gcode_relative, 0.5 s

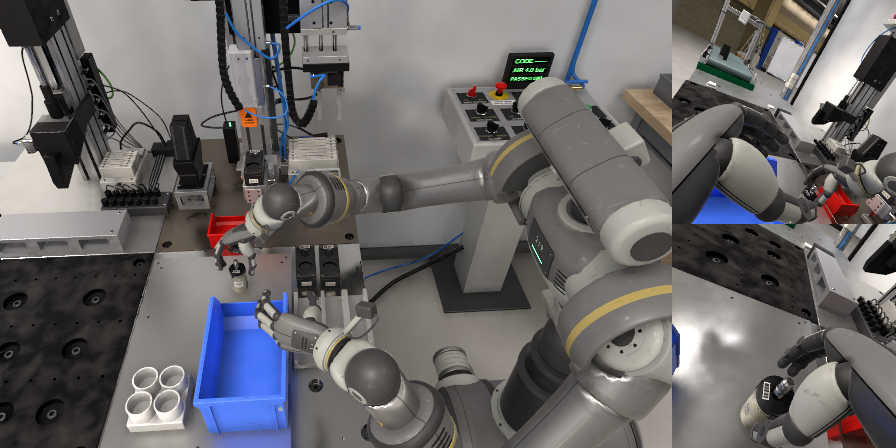R 731 -172 64, 8 21 -98, 94 -35 0, 56, tips 13 5 104, 20 74 106, 5 74 105, -8 34 56, -18 33 50. L 606 42 220, 13 -95 -29, -99 -9 -15, 58, tips 12 -4 104, 18 -74 105, 3 -75 105, -10 -75 102, -23 -77 91. Camera 562 535 836, -5 -73 -68, -100 6 0

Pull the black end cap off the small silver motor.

T1 G91 G1 X-0.1 Y0.0 Z0.6 A0.0 B0.0 C0.0 S34.1
T1 M100 (thumb) -0.1 12.7 0.0
T1 M100 (index) 0.0 -11.0 0.5
T1 M100 (middle) 0.0 -11.7 0.0
T2 G91 G1 X0.0 Y0.0 Z0.0 A0.0 B0.0 C0.0 S57.8
